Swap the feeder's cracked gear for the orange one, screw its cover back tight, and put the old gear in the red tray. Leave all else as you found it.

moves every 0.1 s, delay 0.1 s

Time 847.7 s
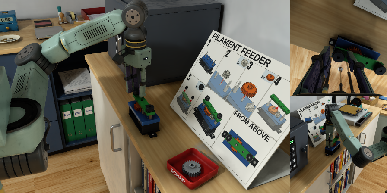C529 R494609457501600500572500431037e412587462

R500499501500469499500
R500500501500469499500
R500500500500473500500
R500500500500484500500
hold
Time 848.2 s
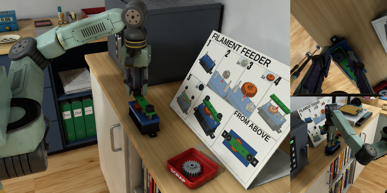C529 R494609457501600501598499480037e410581460

hold
hold
R500500499500500500500
hold
hold
R500500500500500500463
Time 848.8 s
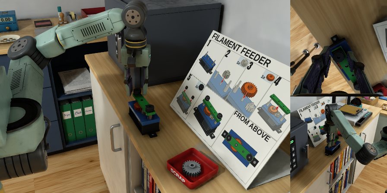C529 R494609457501600501599499485037e409581460

hold
hold
hold
hold
hold
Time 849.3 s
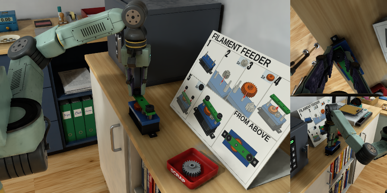C529 R494609457501600501599499485024e409581460

hold
hold
hold
hold
hold
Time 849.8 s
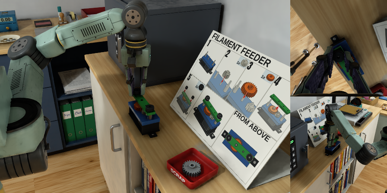C529 R494609457501600501599499485023e409581460

hold
hold
hold
hold
hold
hold
hold
R500500500
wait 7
R500500500500503500500
R500500500500514500500
R500500500500525500500
R500500500500530500500
R500500500500531500500
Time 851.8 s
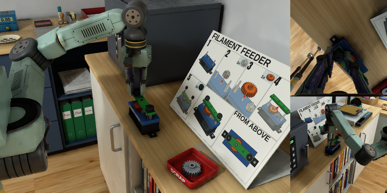C529 R494609457501600501594499466023e410583460

R500500500500531500500
R500500500500531500500
R500500500500530500500
R500500500500530500500
R500500500500528500500
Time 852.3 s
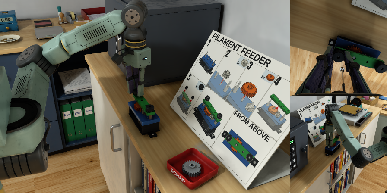C529 R494609457501600500560499420023e413589463

R500500500500517500500
hold
hold
R500500500500500500514
hold
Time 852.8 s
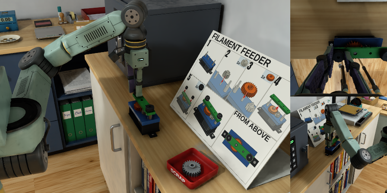C529 R494609457501600500537499407023e414591463

hold
hold
hold
hold
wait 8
R500500500500497500500
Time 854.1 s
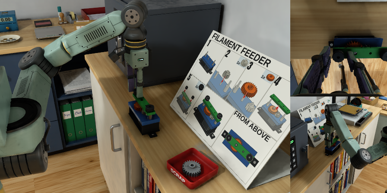C529 R494609457501600500537499407037e414591463

R500500500500486500500
R500500500500475500500
R500500500500470500500
R500500500500469500500
R500500500500468500500
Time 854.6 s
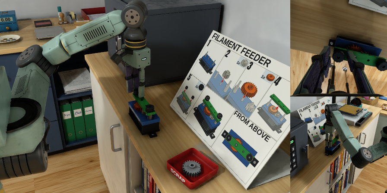C529 R494609457501600500563500422037e413588462

R500500501500469500500
R500499501500470499500
R500500500500469499500
R500500500500472500500
R501500500500484500500
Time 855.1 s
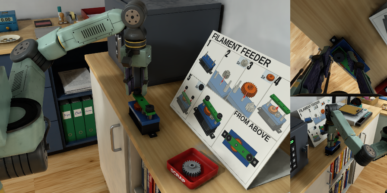C529 R494609457501600501596499471037e410583460

hold
hold
R500500500500500500500
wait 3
R499500500500500500462
hold
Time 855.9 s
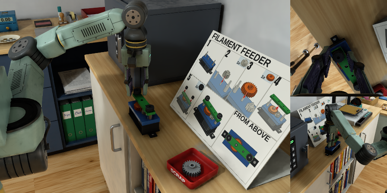C529 R494609457501600501599499485037e410581460

hold
hold
hold
hold
hold
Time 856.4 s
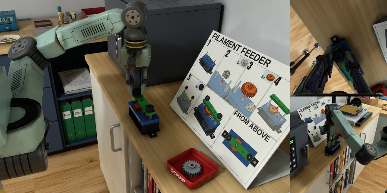C529 R494609457501600501599499485024e409581460

R500500500
hold
hold
hold
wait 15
R500500500500503500500
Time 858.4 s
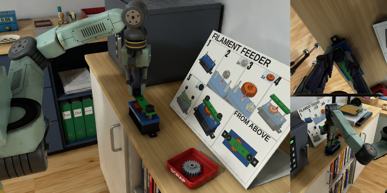C529 R494609457501600501599499485023e410581460

R500500500500514500500
R500500500500525500500
R500500500500531500500
R500500500500531500500
R500500500500531500500
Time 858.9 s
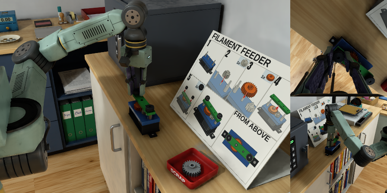C529 R494609457501600501587499450023e411585461

R500500500500531500500
R500500500500530500500
R500500500500531500500
R500500500500528500500
R500500501500517500500
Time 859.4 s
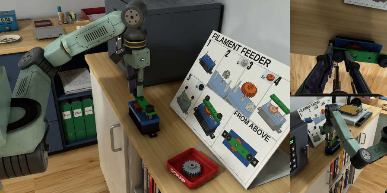C529 R494609457501600500545499411023e414591463

hold
hold
R500500500500500500514
hold
hold
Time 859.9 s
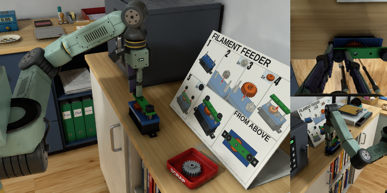C529 R494609457501600500536499407026e414591463

hold
hold
hold
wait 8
R500500500500497500500
R500500500500486500500
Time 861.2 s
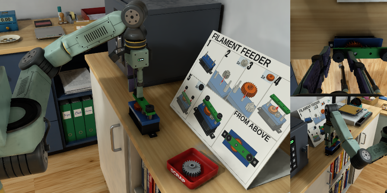C529 R494609457501600500537499407037e414591463

R500500500500475500500
R500500500500470500500
R500500500500469500500
R500500500500468500500
R500500500500469500500
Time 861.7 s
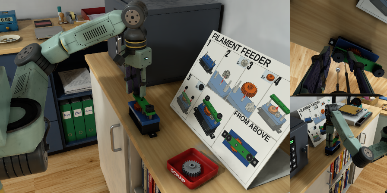C529 R494609457501600501576500435037e412587462

R500500501500469499500
R500500500500469499500
R499500500499473500500
R500499500500483500500
hold
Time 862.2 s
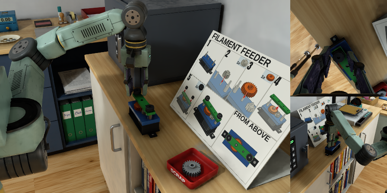C529 R494609457501600501599499483037e410582460

hold
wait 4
R500500500500500500463
hold
hold
hold
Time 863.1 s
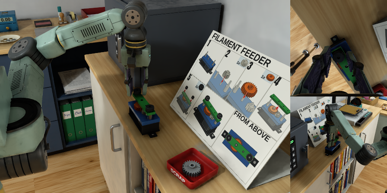C529 R494609457501600501599499485032e409581460

hold
hold
hold
hold
hold
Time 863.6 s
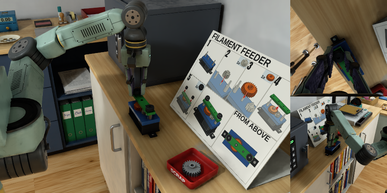C529 R494609457501600501599499485023e409582460

hold
hold
hold
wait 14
R500500500500503500500
R500500500500514500500
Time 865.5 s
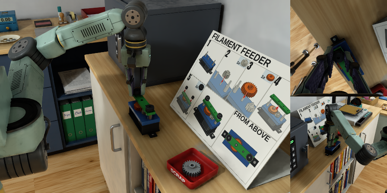C529 R494609457501600501599499485023e409582460

R500500500500525500500
R500500500500531500500
R500500500500531500500
R500500500500531500500
R500500500500531501500
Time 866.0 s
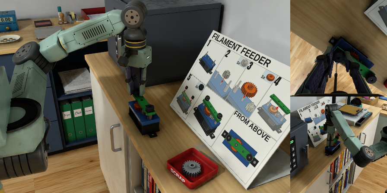C529 R494609457502600501584499445023e411586462

R499500500500531501500
R499500500500531500500
R499500500500528501500
R500500500500516501500
hold
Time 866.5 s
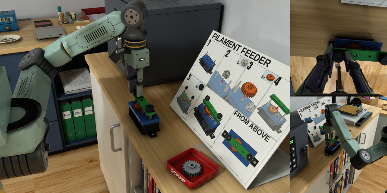C529 R494609457502600500541499409023e414591463

R500500500500501500500
hold
hold
R500500500500500500515
R500500500500500500514
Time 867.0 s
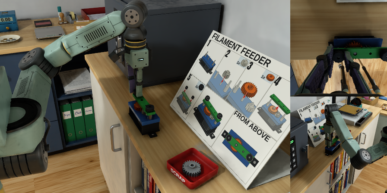C529 R494609457502600499536499407023e414591463

hold
hold
hold
hold
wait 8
R500500500500497500500
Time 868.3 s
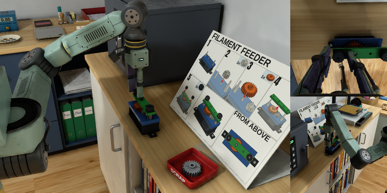C529 R494609457502600499536499407037e414591463

R500500500500486500500
R500500500500475500500
R500500500500470500500
R499500500500468500500
R500500500500469500500
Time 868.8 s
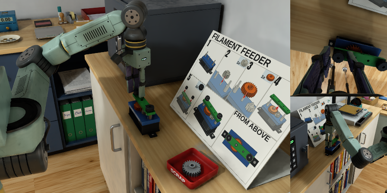C529 R494609457502600500563499423037e413589462

R500500500500469500500
R500499500500469499500
R499500500500470499500
R499500500499473500500
R500500500499483500500
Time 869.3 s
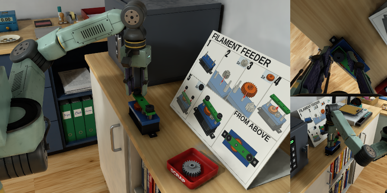C529 R494609457502600501595499470037e410583460

R500500501500494500500
R500500500
hold
hold
hold
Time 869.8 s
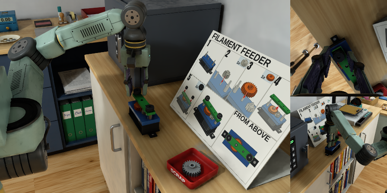C529 R494609457501600501599499485037e409582460

hold
R501500500500500500463
hold
hold
hold
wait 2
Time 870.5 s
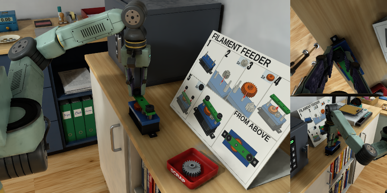C529 R494609457501600501599499485024e409582460

hold
hold
hold
hold
hold
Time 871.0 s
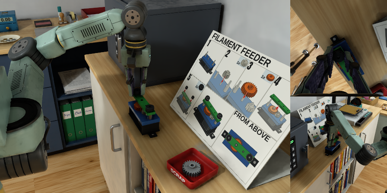C529 R494609457501600501599499485023e409582460

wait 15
R500500500500503500500
R500500500500514500500
R500500500500525500500
R500500500500530500500
R500500500500531500500
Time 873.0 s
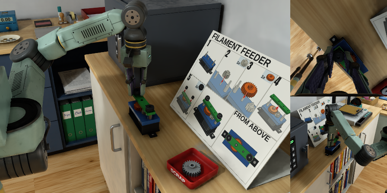C529 R494609457501600501594499465023e410584461

R500500500500531500500
R500500500500531500500
R500500500500531500500
R500500500500530500500
R500500500500528500500
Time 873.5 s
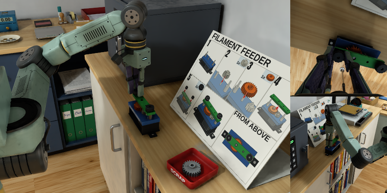C529 R494609457501600500559499419023e413590463

R500500500500517500500
hold
hold
R500500500500500500515
R500500500500500500514
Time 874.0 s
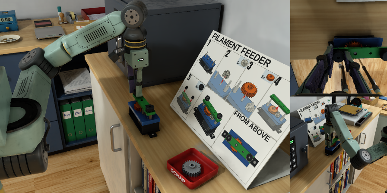C529 R494609457501600499536499407023e414592463

hold
hold
hold
hold
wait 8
R500500500500497500500
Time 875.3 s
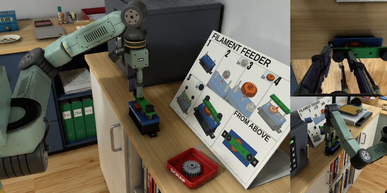C529 R494609457501600499536499407037e414591463

R500500500500486500500
R500500500500475500500
R500500500500470500500
R500500500500469500500
R500500500500469500500
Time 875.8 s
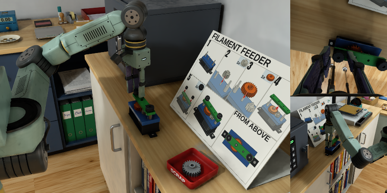C529 R494609457501600500563499422037e412589462

R500500500500469500500
R500500501500469499500
R500500501500470499500
R500500500499473500500
R500499499500483500500
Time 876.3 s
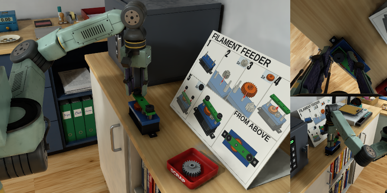C529 R494610457502600501595499470037e410583461

R500500500500494500500
hold
hold
hold
hold
hold
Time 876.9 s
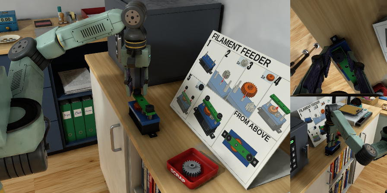C529 R494609457501600501599499484037e409582460

R500500500500500500463
hold
hold
hold
hold
hold
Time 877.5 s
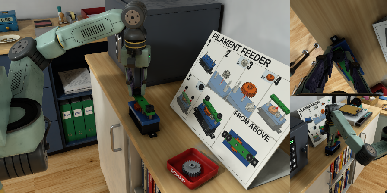C529 R494609457501600501599499484024e409582460

hold
hold
hold
hold
hold
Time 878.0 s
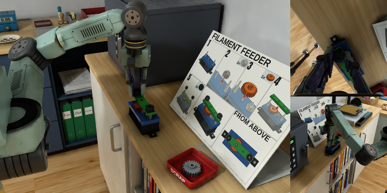C529 R494609457501600501599499484023e409582460

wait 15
R500500500500503500500
R500500500500514500500
R500500500500525500500
R500499500500530500500
R500499500500531500500
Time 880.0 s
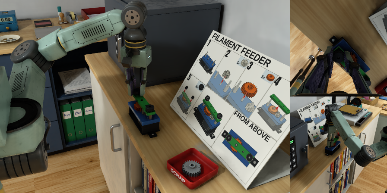C529 R494609457502600500592499460023e410584461

R499499500500531500500
R499499500500531500500
R500499500500531500500
R500499500500530500500
R500499500500527500500
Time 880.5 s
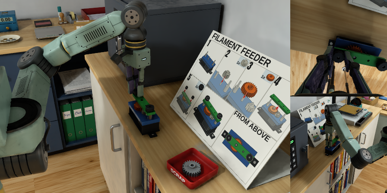C529 R494610457501600499554499416023e413590463

R499499500500516500500
R500499500500506500500
hold
hold
R500500500500500500514
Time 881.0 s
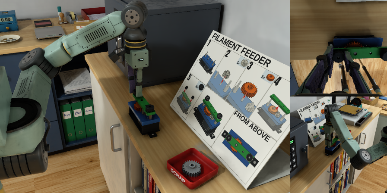C529 R494610457501600499535499406023e414592463

hold
hold
hold
hold
hold
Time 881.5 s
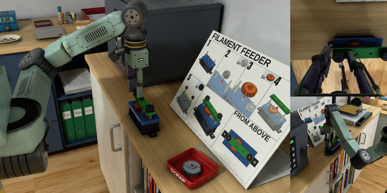C529 R494610457501600499535499406037e414592463

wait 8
R500500500500497500500
R500500500500486500500
R500500500500475500500
R500500500500470500500
R500500500500469500500
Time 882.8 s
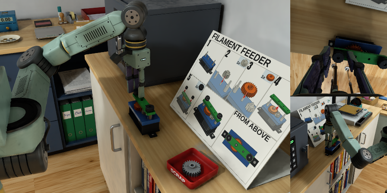C529 R494610457501600500558499419037e413590463

R500500500500469500500
R500500500500469500500
R500499500500470499500
R500499500500469499500
R499500500499472500500
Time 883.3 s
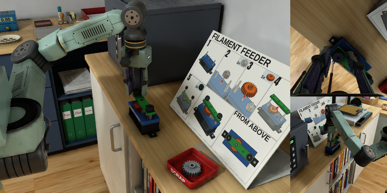C529 R494609457502600501593498464037e410584461

R500500500500483500500
R500500501
hold
hold
hold
hold
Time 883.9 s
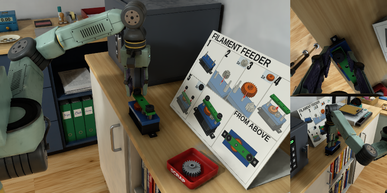C529 R494609457502600501599498484037e409582460

hold
R500500500500500500463
hold
hold
hold
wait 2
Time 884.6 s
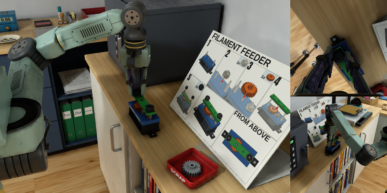C529 R494609457502600501599498484024e409582460

hold
hold
hold
hold
hold
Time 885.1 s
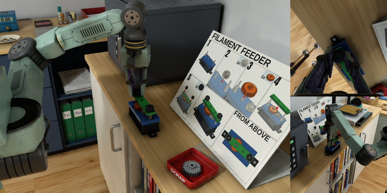C529 R494609457502600501599498484023e409582460

hold
hold
hold
hold
hold
hold
R500500500
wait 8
R500500500500503500500
R500500500500514500500
R500500500500525500500
R500500500500530500500
R500500500500531500500
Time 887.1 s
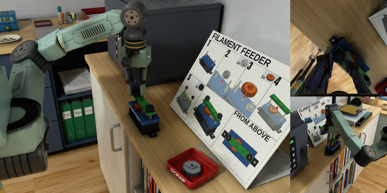C529 R494610457502600500591498459023e410584461

R500500500500531500500
R500500500500531500500
R500500500500531501500
R500500500500531501500
R500500500500528500500
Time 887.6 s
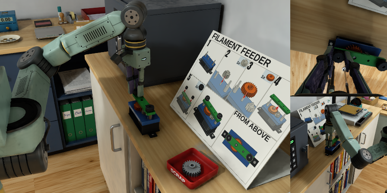C529 R494610457502600499554498416023e413590463

R500500500500516500500
R500500500500505500500
hold
hold
R500500500500500500514
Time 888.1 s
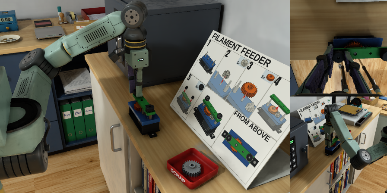C529 R494610457502600499535498406023e414592463

hold
hold
hold
hold
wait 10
Re498494499
